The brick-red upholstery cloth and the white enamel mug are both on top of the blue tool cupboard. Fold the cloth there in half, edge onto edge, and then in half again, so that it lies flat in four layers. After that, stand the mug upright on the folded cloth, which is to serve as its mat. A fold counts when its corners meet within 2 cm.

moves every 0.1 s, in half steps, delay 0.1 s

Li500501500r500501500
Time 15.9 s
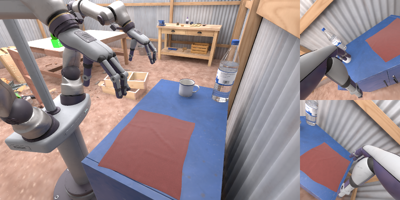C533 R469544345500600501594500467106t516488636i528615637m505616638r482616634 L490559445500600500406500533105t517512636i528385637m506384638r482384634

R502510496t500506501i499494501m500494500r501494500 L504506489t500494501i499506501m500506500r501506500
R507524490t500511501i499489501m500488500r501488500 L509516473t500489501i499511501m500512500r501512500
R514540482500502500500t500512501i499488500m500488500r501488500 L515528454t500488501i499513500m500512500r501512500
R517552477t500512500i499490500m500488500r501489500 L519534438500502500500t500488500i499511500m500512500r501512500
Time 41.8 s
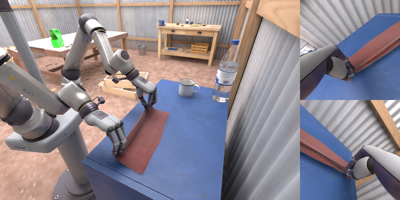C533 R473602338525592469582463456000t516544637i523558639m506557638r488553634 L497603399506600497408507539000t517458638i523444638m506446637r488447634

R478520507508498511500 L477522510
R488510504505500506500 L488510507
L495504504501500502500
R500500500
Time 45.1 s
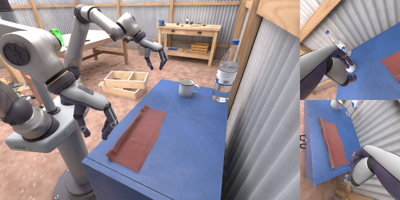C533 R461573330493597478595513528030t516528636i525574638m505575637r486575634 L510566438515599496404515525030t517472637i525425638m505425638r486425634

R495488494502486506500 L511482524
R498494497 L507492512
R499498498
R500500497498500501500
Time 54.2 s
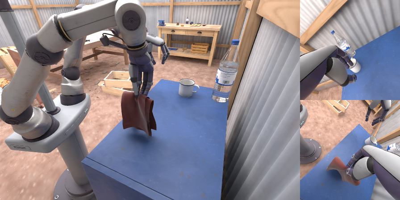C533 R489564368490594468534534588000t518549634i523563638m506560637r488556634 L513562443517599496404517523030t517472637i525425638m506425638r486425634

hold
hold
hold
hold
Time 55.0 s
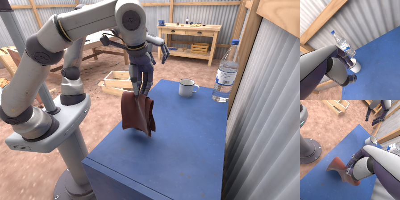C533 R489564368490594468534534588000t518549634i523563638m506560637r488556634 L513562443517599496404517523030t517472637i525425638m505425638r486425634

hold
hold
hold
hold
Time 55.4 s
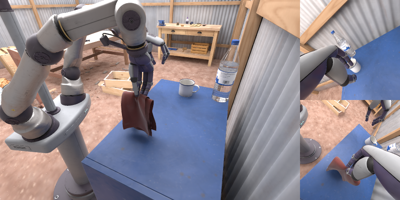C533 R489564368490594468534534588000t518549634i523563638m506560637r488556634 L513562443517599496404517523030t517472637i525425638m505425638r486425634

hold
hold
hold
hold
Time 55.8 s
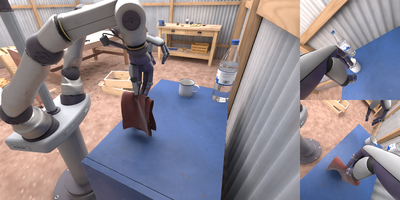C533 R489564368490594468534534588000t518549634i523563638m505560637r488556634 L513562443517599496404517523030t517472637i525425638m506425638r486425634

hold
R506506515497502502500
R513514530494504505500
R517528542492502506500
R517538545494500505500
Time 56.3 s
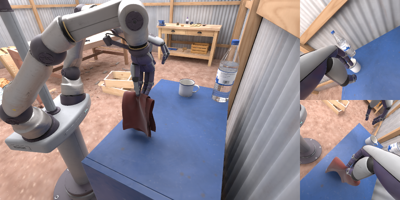C533 R491566371487593466534536587000t518549634i523563638m505560637r488556634 L513562443517599496404517523030t517472637i525425638m506425638r486425634

R519548551492500503500
R520552553492500503500
R523554553494500502500
R521554551494500502500
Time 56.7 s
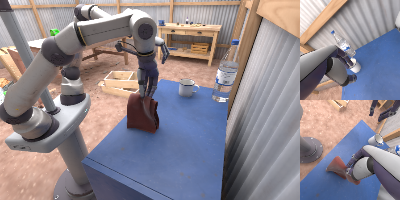C533 R494575381484591461533542584000t518549634i523563638m506560637r488556634 L513562443517599496404517523030t517472637i525425638m505425638r486425634

R521552551494500502500
R523554553496500501500
R523552553
R521550551503500498500
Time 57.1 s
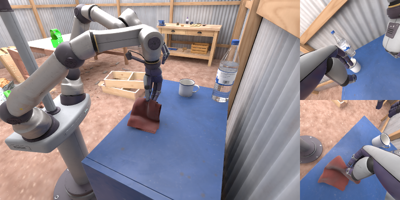C533 R499587393483589457533546583000t518549634i523563638m505560637r488556634 L513562443517599496404517523030t517472637i525425638m506425638r486425634

R521550554506500498500
R520550553508500497500
R519544546
R516536538503500498500
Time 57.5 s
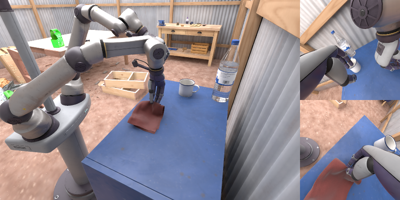C533 R504598404484590460533543584000t518549634i523563638m506560637r488556634 L513562443517599496404517523030t517472637i525425638m506425638r486425634

R513528530503500498500
R509520521503500498500
R505512514
hold
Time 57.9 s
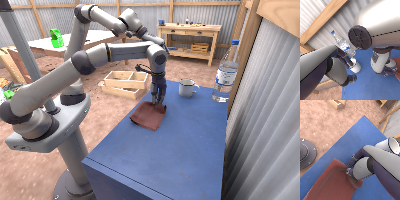C533 R506604411485591462534541585000t518549634i523563638m506560637r488556634 L513562443517599496404517523030t517472637i525425638m506425638r486425634

hold
hold
hold
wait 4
R499488496508500497500
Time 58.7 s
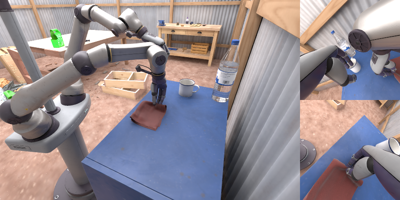C533 R507605412485591462534541585000t518549634i523563638m505560637r488556634 L513562443517599496404517523030t517472637i525425638m505425638r486425634

R498472494516500495500
R497458490521500491500
R496452488527500489500
R494444485532500489500
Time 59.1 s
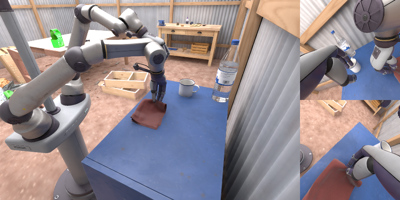C533 R506598411490596474535528589000t518549634i523563638m505560637r488556634 L513562443517599496404517523030t517472637i525425638m505425638r486425634

R495442486533500487500
R496442488533500487500
R497444490533500487500
R497450492533500487500t503525488
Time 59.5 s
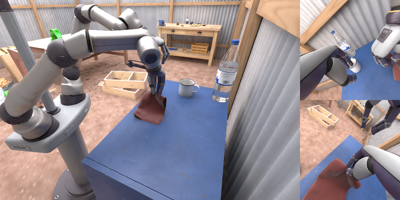C533 R506586409499600498537502593000t518549634i523563638m505560637r488556634 L513562443517599496404517523030t517472637i525425638m505425638r486425634

R498452494535502486500m500491495
R499454496535502486500
R498454497535500486500i498478491m500490495
R499454498533500487500
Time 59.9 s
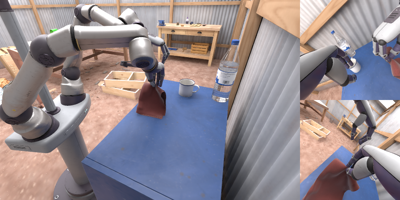C533 R506575409509597523536475590000t518550634i524564638m506560638r488556634 L513562443517599496404517523030t517472637i525425638m506425638r486425634

R500456497533500487500
R500460497532500489500t503525487r500499500
R500468497526500491500
R499474498520500493500
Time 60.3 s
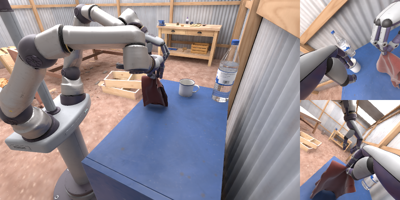C533 R506566410518588545533452581000t518550634i523563639m505560638r488555634 L513562443517599496404517523030t517472637i525425638m506425638r486425634

R499480498515500494500
hold
hold
R500500500
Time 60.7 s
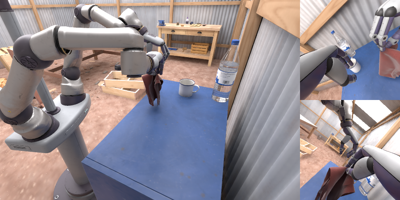C533 R506562410521583552531444577000t518550634i523563639m506560638r488555634 L513562443517599496404517523030t517472637i525425638m505425638r486425634

hold
hold
hold
hold
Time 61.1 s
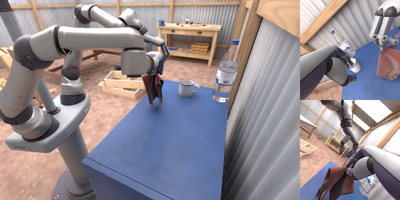C533 R506562410521583552531444577000t518550634i523563639m505560638r488555634 L513562443517599496404517523030t517472637i525425638m505425638r486425634

hold
hold
hold
hold
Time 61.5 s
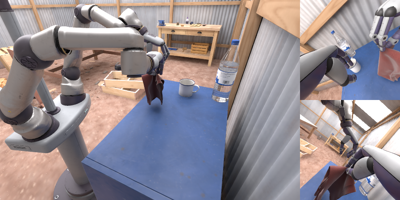C533 R506562410521583552531444577000t518550634i523563639m505560638r488555634 L513562443517599496404517523030t517472637i525425638m506425638r486425634

hold
hold
hold
hold
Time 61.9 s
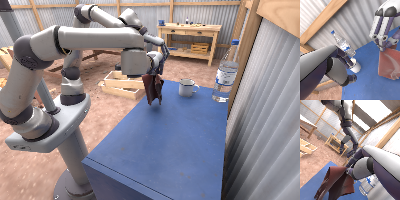C533 R506562410521583552531444577000t518550634i523563639m505560638r488555634 L513562443517599496404517523030t517472637i525425638m506425638r486425634

hold
hold
hold
hold
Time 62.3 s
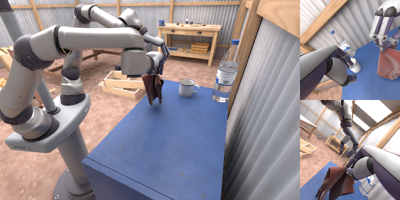C533 R506562410521583552531444577000t518550634i523563639m505560638r488555634 L513562443517599496404517523030t517472637i525425638m506425638r486425634

hold
hold
hold
hold
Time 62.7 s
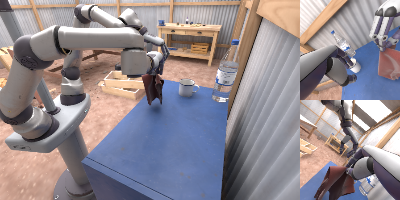C533 R506562410521583552531444577000t518550634i523563639m506560638r488555634 L513562443517599496404517523030t517472637i525425638m505425638r486425634

hold
hold
hold
hold
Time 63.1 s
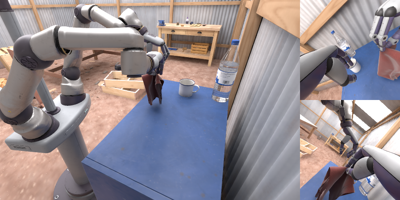C533 R506562410521583552531444577000t518550634i523563639m506560638r488555634 L513562443517599496404517523030t517472637i525425638m506425638r486425634

hold
hold
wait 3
R496500495494498502500
R493498490485498504500
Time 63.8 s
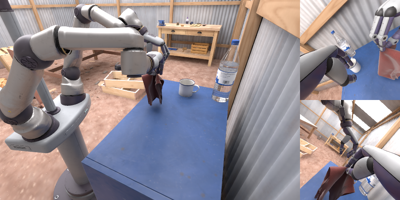C533 R506562409521583552531444577000t518550634i523563639m506560638r488555634 L513562443517599496404517523030t517472637i525425638m506425638r486425634

R489496486476498505500
R487496482470498507500
R486496478466498508500
R483496478464498509500
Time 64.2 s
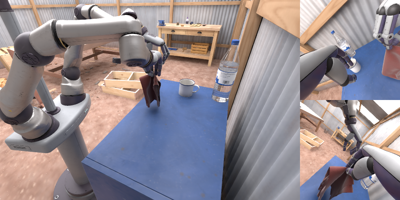C533 R503562405516592536532461586000t518550634i523563639m505560638r488555634 L513562443517599496404517523030t517472637i525425638m506425638r486425634

R482498476464498509500
R485498476464498509500
R485498476463498508500
R483500478463496508500
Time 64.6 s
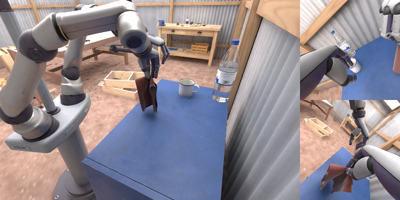C533 R499562399509599510532487594000t518550634i523563639m505560638r488555634 L513562443517599496404517523030t517472637i525425638m505425638r486425634

R483498478464496509500
R483500478463498511500
R483500478462498509500
R484500479464498509500
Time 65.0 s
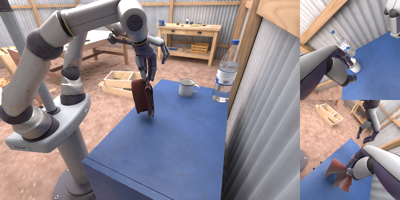C533 R495562393503599484530515594000t518550634i523563639m505560638r488555634 L513562443517599496404517523030t517472637i525425638m505425638r486425634

R486500481469498509500
R488500484472498506500
R489500488478498504500
R491502492484498505500
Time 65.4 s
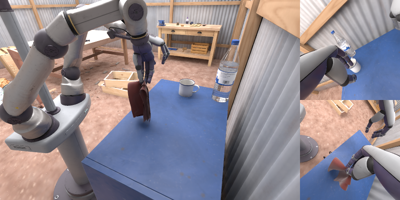C533 R492561388499593462528537589000t518550634i523563639m506560638r488555634 L513562443517599496404517523030t517472637i525425638m505425638r486425634

R495500494
R499500498
hold
hold
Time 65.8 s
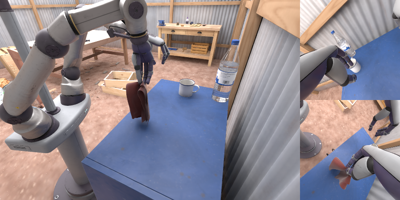C533 R491561386497590457526542587000t518549634i523563639m506560638r488555634 L513562443517599496404517523030t517472637i525425638m505425638r486425634

hold
hold
hold
hold
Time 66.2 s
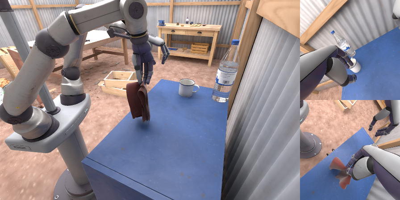C533 R491562386497590457526542587000t518549634i523563639m505560638r488555634 L513562443517599496404517523030t517472637i525425638m506425638r486425634

hold
hold
hold
hold
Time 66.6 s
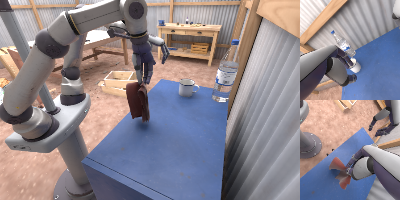C533 R491562386497590457526542587000t518549634i523563639m505560638r488555634 L513562443517599496404517523030t517472637i525425638m505425638r486425634

hold
hold
R500500500494496499500
R501502502488490501500
R501504502481482502500
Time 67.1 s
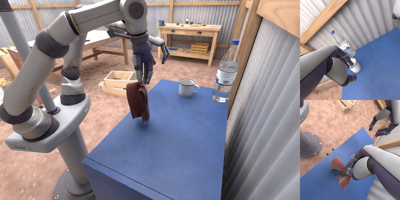C533 R491562386498590456525543587000t518549634i523563639m506560638r488555634 L513562443517599496404517523030t517472637i525425638m505425638r486425634

R503504500477478503500
R503502500477476503500
R503506500477476503500
R502504499474476502500
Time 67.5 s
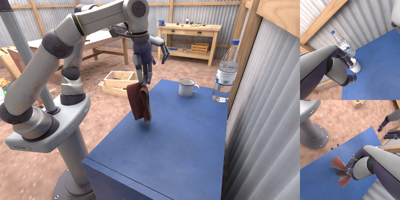C533 R492562386505582443512556582000t518549634i523563639m506560638r488555634 L513562443517599496404517523030t517472637i525425638m506425638r486425634

R503504500476478501500
R501504502481482502500
R500502500488488501500
hold
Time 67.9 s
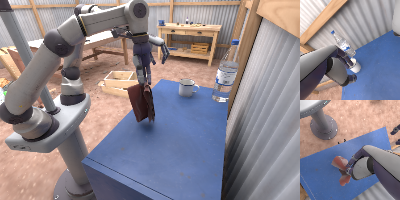C533 R493563385514572432499569572000t518549634i523563639m506560637r488555634 L513562443517599496404517523030t517472637i525425638m505425638r486425634

R499500498497498500500
hold
hold
hold
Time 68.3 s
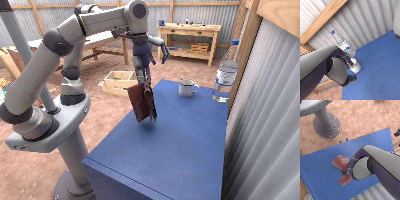C533 R493563385516570430497571570000t518549634i523563639m506560637r488555634 L513562443517599496404517523030t517472637i525425638m505425638r486425634

hold
hold
hold
hold
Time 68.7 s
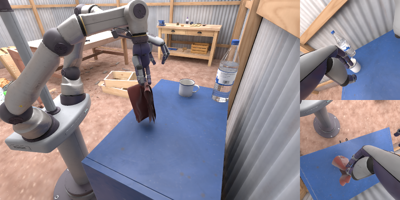C533 R493563385516570430497571570000t518549634i523563639m505560637r488555634 L513562443517599496404517523030t517472637i525425638m505425638r486425634

hold
hold
hold
hold
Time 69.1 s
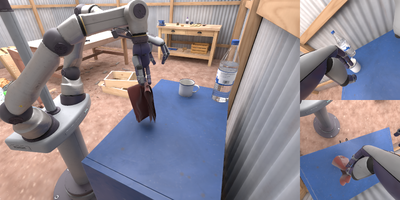C533 R493563385516570430497571570000t518549634i523563639m506560637r488555634 L513562443517599496404517523030t517472637i525425638m506425638r486425634

hold
hold
hold
hold
hold
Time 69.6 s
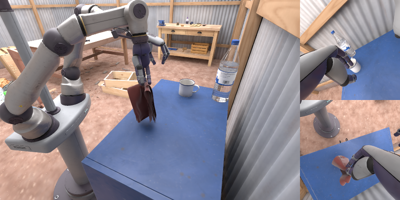C533 R493563385516570430497571570000t518549634i523563639m506560637r488555634 L513562443517599496404517523030t517472637i525425638m506425638r486425634

hold
hold
hold
R498500484 L500500507
R492500466500502500500 L502500516
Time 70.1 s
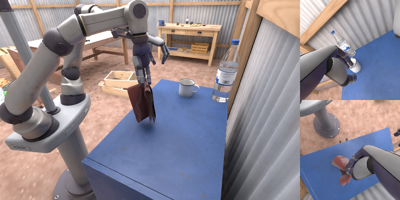C533 R493563385516570430497571570000t518549634i523563639m506560637r488555634 L513562443517599496404517523030t517472637i525425638m506425638r486425634

R487500450503504500500 L503500520
R484500439503504500500 L504500525
R482500430500506500500 L505498529
R480502427500506500500 L504498535
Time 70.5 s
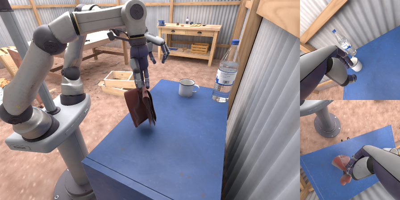C533 R491563375514570430498570571000t518549634i523563639m506560637r488555634 L514562447517599496404517523030t517472637i525425638m506425638r486425634

R484512432500508500500 L504500535
R490522450500508500500 L504502532
R504536495500508500500 L505502529
R516544538500508500500 L503498523
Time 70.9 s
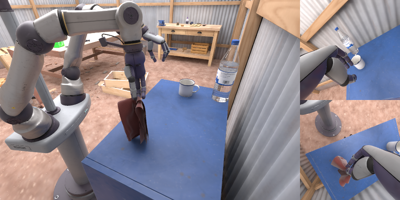C533 R487565361510570430502570571000t518549634i523563639m505560637r488555634 L514562455517599496404517523030t517472637i525425638m506425638r486425634

R523546560500506500500 L503498520
R523544563500506500500 L502500513
R524546562500506500500 L500500507
R523550560501506502500
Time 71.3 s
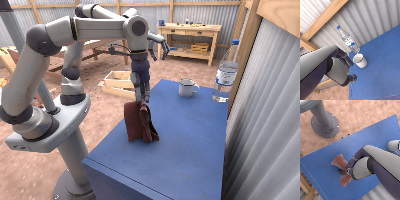C533 R491575372506570429506571571000t518549634i523563639m506560637r488555634 L515562459517599496404517523030t517472637i525425638m506425638r486425634

R521550557501506502500 L500500500
R521554557501506502500
R522552556501506502500
R522552556504508502500
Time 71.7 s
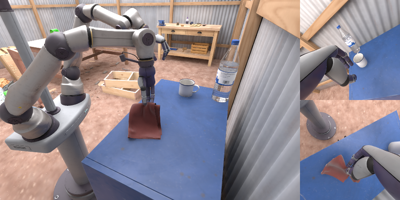C533 R496586384502571429508570571000t518549634i523563639m506560637r488555634 L515562459517599496404517523030t517472637i525425638m506425638r486425634

R521550557506508501500
R521546554506506501500
R519542551504506502500
R518536544503506500500
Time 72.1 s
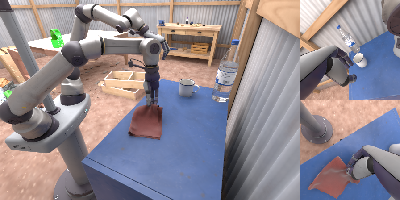C533 R500597397497573432511568572000t518549634i523563639m505560637r488555634 L515562459517599496404517523030t517472637i525425638m506425638r486425634

R513526533503504500500
R509520526503502500500
R505512514
hold
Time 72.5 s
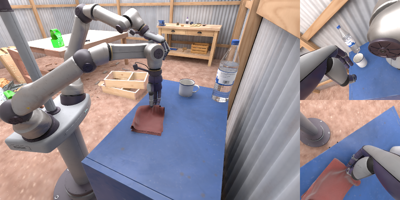C533 R503603405494574433513567573000t518549634i523563639m506560637r488555634 L515562459517599496404517523030t517472637i525425638m506425638r486425634

hold
hold
hold
R499484496
R498466491
